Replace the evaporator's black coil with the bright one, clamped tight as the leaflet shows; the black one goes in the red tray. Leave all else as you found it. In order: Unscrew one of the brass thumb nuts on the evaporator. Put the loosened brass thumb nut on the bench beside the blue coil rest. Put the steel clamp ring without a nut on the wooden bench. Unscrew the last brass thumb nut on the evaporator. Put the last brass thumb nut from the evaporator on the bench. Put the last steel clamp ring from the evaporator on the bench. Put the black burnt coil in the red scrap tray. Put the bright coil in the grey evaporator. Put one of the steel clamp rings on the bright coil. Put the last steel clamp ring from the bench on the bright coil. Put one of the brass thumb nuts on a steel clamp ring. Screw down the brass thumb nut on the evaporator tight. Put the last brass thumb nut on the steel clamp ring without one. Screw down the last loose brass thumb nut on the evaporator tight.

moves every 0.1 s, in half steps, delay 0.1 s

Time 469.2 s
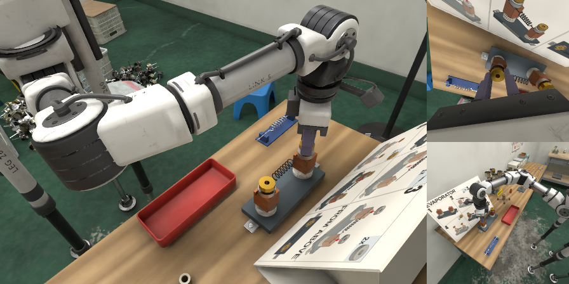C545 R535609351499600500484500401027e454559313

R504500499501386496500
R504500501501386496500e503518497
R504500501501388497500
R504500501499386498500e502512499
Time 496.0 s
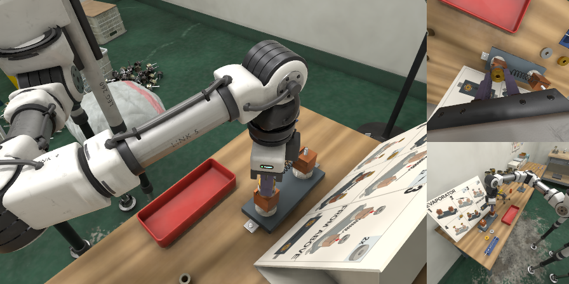C545 R512610330499600499504501600027e430569300

R504500499501482497500
R504500499501540497500e498492501
R504500499501584497500
R500500500502608499500e494486500
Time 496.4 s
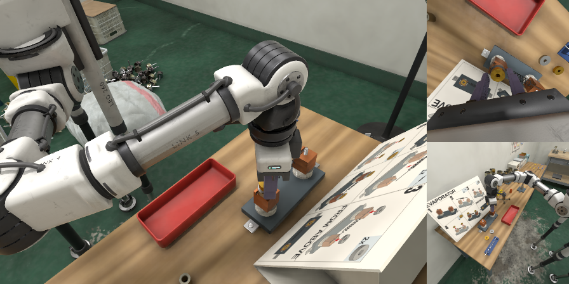C545 R513610330500600500513500599039e430569300

R498500501502612499500
R500500500500612500500e494478502
R501500502501612502500
R500498500501612502500e497478503
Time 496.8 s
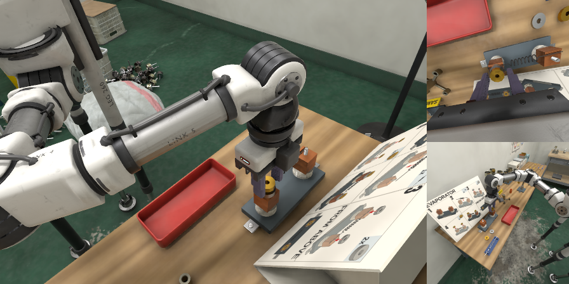C545 R513610330500600500580500560039e429566300

R500500500500612500500
R500500500500612500500e495474504
R500500500502612499500
R500500500502612499500e495476504
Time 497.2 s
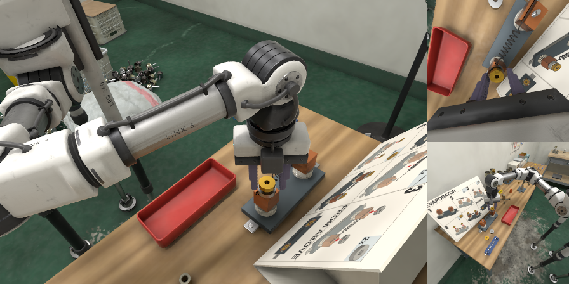C545 R513610330500600500599500484039e428562301

R500500500501612502500
R500498500501612502500e498472507
R500500500503612501500
R500500500502612499500e496472508
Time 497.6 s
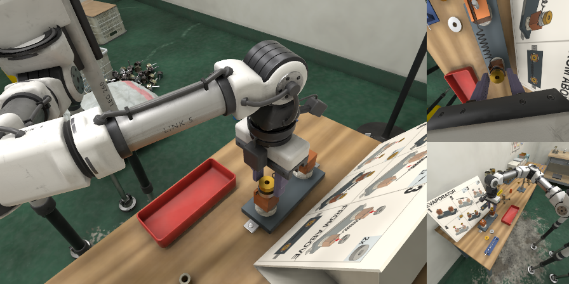C545 R513610330500600500549500413039e427556302

R500500500500612500500
R500500500500612500500e497470509
R500500500501612502500e501496502
R500500500503612501500
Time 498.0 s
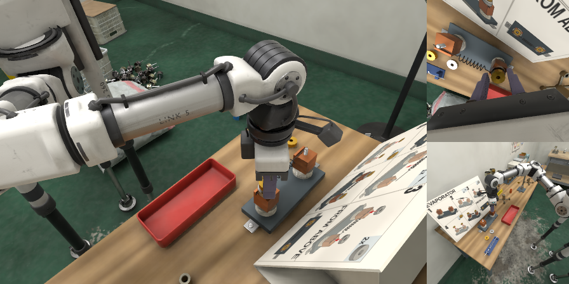C545 R513610330500600500481500402039e427551303

R503500501502612499500
R500500500500612500500e499502498
R500500500500612500500
R500500500500612500500
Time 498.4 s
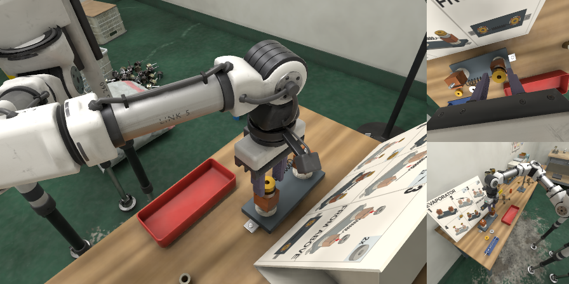C545 R513610330500600500416500445039e427551303

R500500500501612502500e500502500
R500498500503612501500
R500500500502612499500
R500500500500612500500
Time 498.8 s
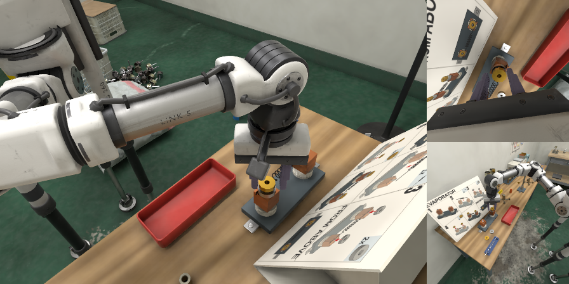C545 R513610330500600500405500532039e427550303

R500500500500604500479
R500500500500568500500e498480507
hold
hold
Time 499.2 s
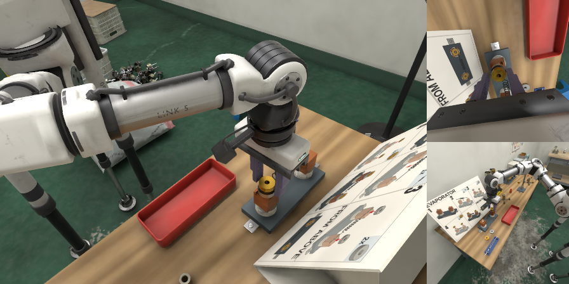C545 R513610330500600500432500573039e426547305

hold
hold
hold
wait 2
R503500497500456500500
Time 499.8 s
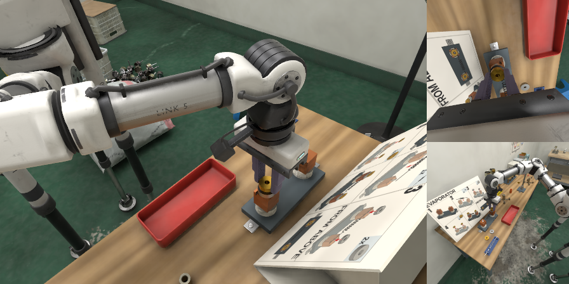C545 R512610330500600500432500573027e426546305

R503500497500410500500e503526491
R503500497499388498500
R503500497499386498500e501528491
R503500495499386498500
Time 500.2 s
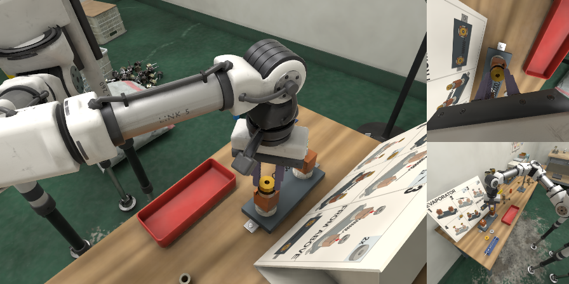C545 R512610331499600500401499513027e427552303

R505500494499386498500e504528492
R505500496499386498500
R507500496499386496500e505524494
R507500496499386496500e503524495
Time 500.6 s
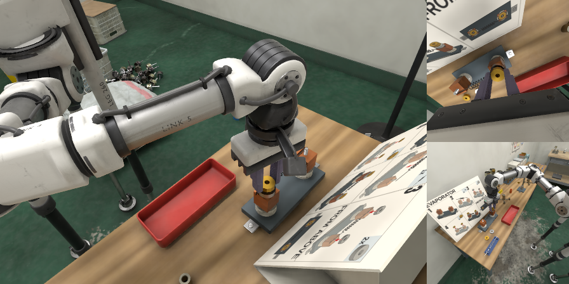C545 R512610331499600500416499446027e427557302

R507500496499386496500e503524495
R507500496499386496500e503524495
R510500497501386496500e505522496
R510500497501386496500e503522497
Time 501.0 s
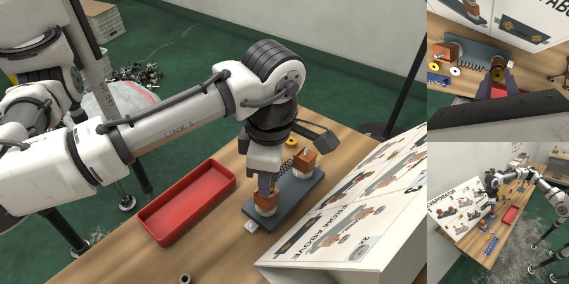C545 R511610330498600500481499402027e428561301

R510500499501386496500e503522497
R508500499501386496500e503522497
R508500499501386496500e503522497
R509500501501386496500e506522498
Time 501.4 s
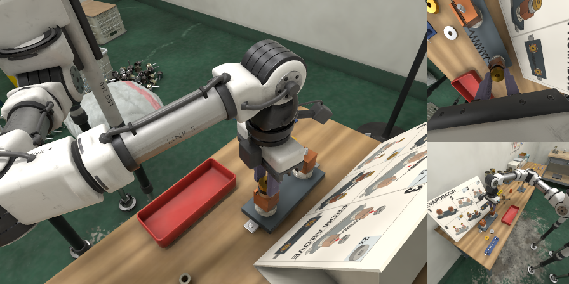C545 R512610330499600500565501424027e429566300

R509500501501386496500e504518499
R507500502501384497500e502510499
R507500502501384497500e501488502
R505500503501386497500e498490501
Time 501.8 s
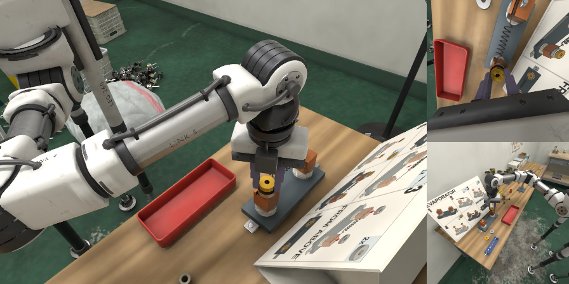C545 R512610330499600500600501494027e429567300

R505500503501386497500
R505500503501386497500e504518499
R503500503501386497500e499514498
R503500503501386497500e494488500
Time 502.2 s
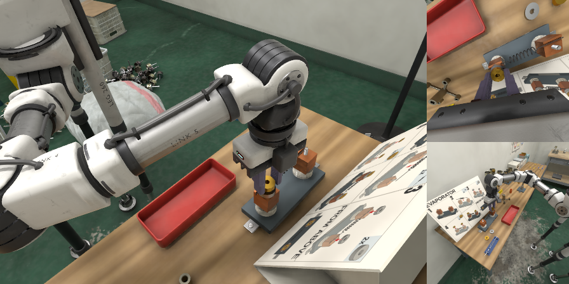C545 R512609330499600499580501560027e430568300

R503500503501384497500e494486500
R503500501501386497500e496496499
R503500501501394497514
R500500500501432497512
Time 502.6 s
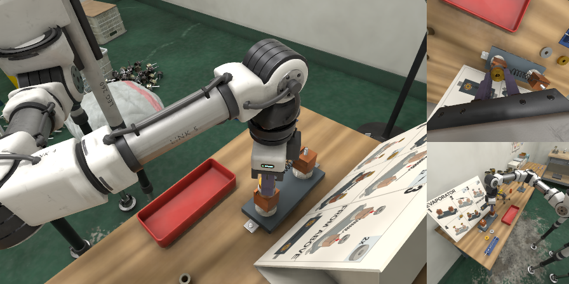C545 R513609330499600499503501600027e430567300

R502500499501482497500
R502500499502542499500e496494499
R500500500502586499500
R498500501500608500500e496484501
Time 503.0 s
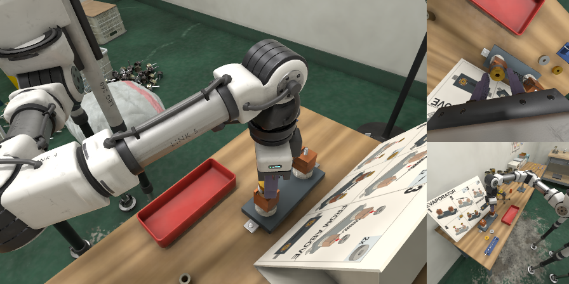C545 R513609330500600500512500599039e430568300

R500502500501612502500e494478502
R500500500501612502500
R500500500500612500500e494480502
R500500500500612500500
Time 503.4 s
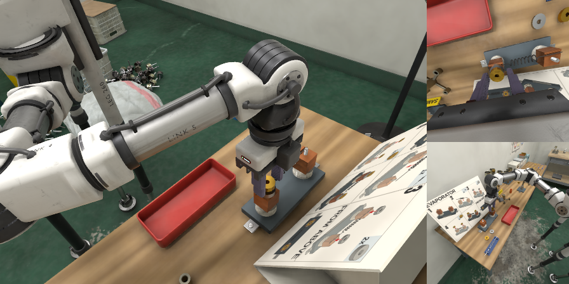C545 R513610330500600500580500560039e429564300

R500500500502612499500e495478504
R500500500502612499500
R500500500501612502500e495472506
R500498500501612502500
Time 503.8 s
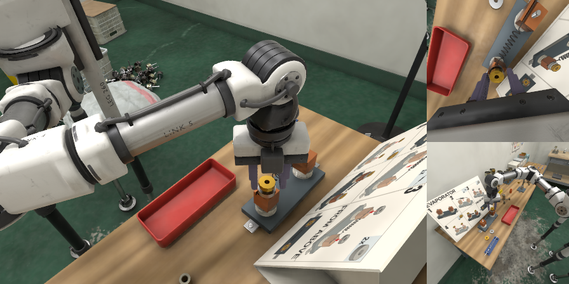C545 R513610330500600500599500485039e428560301

R500500500500612500500e495474506
R500500500500612500500
R500500500502612499500e496472508
R500500500502612499500
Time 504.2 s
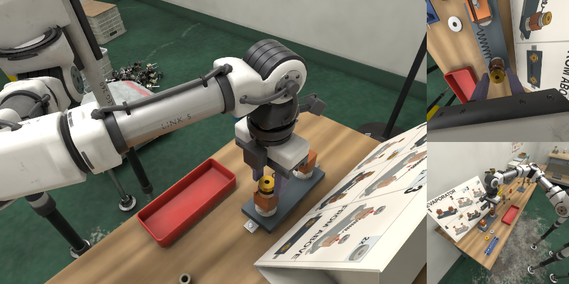C545 R513610330500600500549500413039e427553303

R500500500502612499500
R500500500503612501500e500500500
R500500500501612502500
R500500500501612502500e502502499
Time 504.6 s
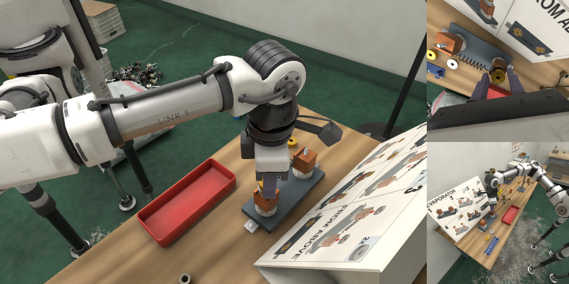C545 R513610330500600500482500402039e427551303

R501500502500612500500e499504498
R500500500502612499500
R500500500502612499500e499506498
R500498500501612502500
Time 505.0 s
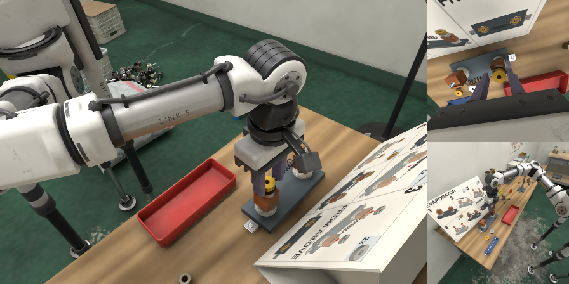C545 R513610330500600500412500453039e427551303

R500500500501612502500
R500500500500612500500e499504498
R500500500500612500500
R500500500502612499500
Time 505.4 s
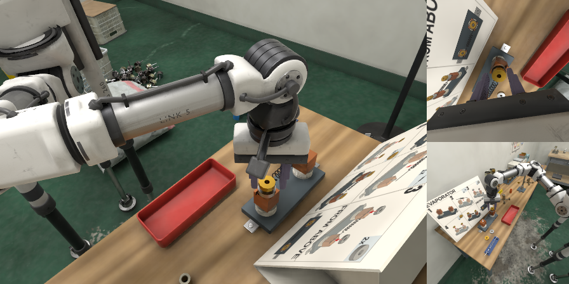C545 R513609330500600500402500521039e427551303

R500500500500606500479
R500500500500568500500
hold
hold
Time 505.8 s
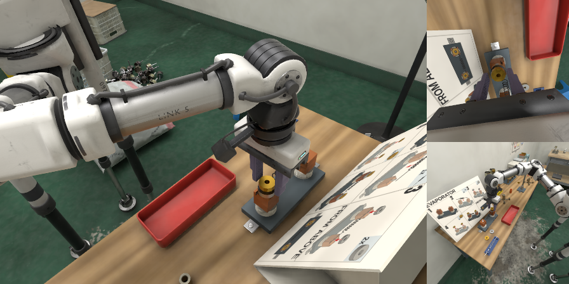C545 R513610330500600500432500573032e427549304

hold
hold
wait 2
R501500496500456500500e499508498
R501500496499410498500
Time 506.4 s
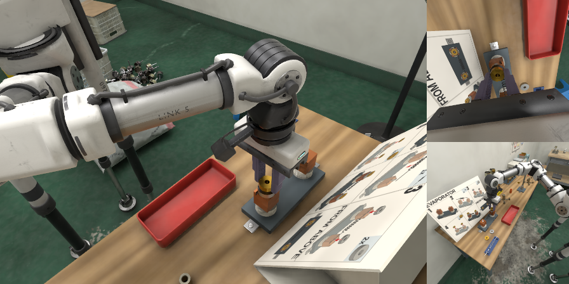C545 R512610330500600500431500573027e427549304

R501500496499388498500e501528491
R503500495499386498500
R505500494497386499500e504526492
R505500494499386498500
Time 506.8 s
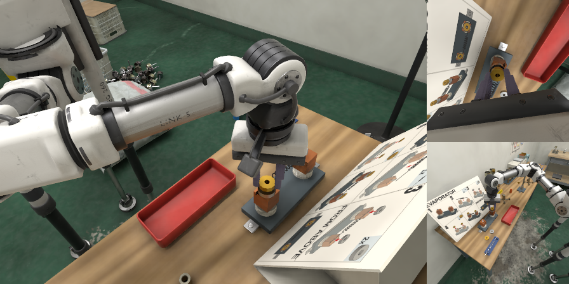C545 R512610331499600501400499502027e427555302

R506500494499386496500e505526494
R506500494499386496500e503522495
R506500494499386496500e501520496
R509500495499386496500e501520496
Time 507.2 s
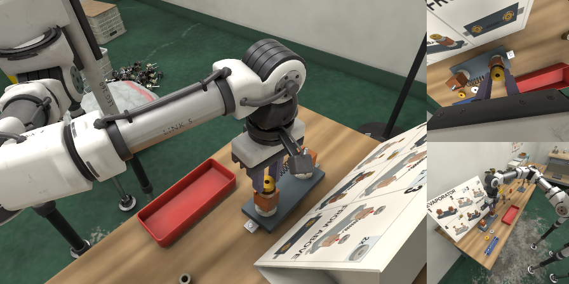C545 R512610331498600501422499437027e428559301

R509500495499386496500e505524496
R510500497501386496500e505524496
R510500497501386496500e503522497
R510500499501386496500e503524497
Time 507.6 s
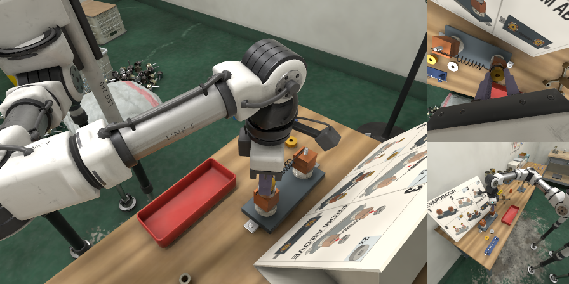C545 R511609330498600500491500400027e429563300

R510500499501386496500e506522498
R511500501503386495500e501518497
R509500501503384495500e504518499
R509500501501384496500e498494501
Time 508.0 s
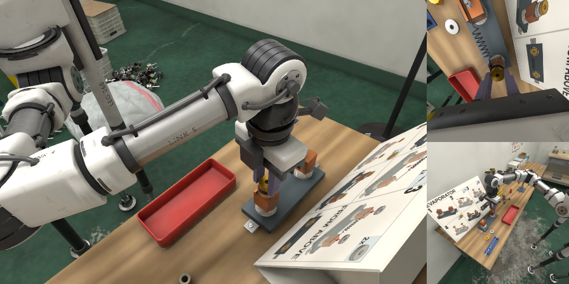C545 R512609330498600500572501431027e429568300

R508500504501384496500e496484501
R508500504501386497500
R506500505501386497500e504516499
R506500505501386497500
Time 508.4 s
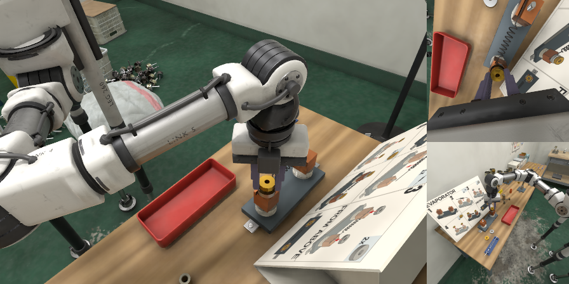C545 R512609329499600499600501504027e429567300

R504500505501384497500e500498500
R504500505501384497500e496482501
R501500504501384497500
R501500504501386497500e499512498
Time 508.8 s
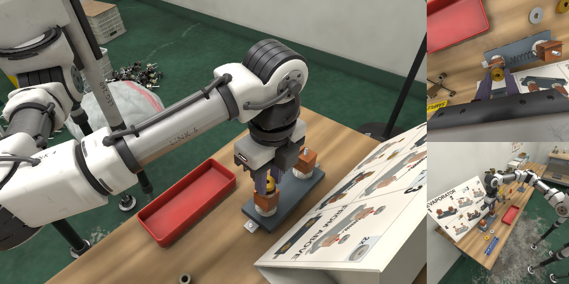C545 R513609330499600499573501568027e430566300

R501500502501386497500
R501500502502392499515e499514498
R500500500502432499512
R500500500502482499500
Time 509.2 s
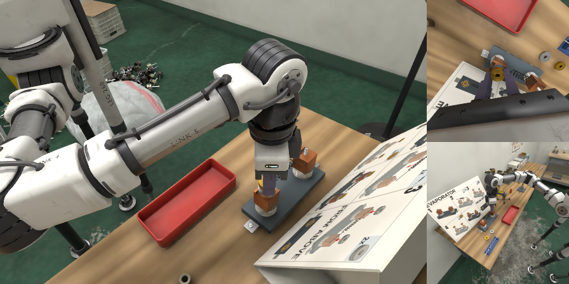C545 R513609330500600500503500600027e430569300

R500500500500542500500
R500500500500586500500e498490501
R500500500500608500500
R500500500502612499500e492480501
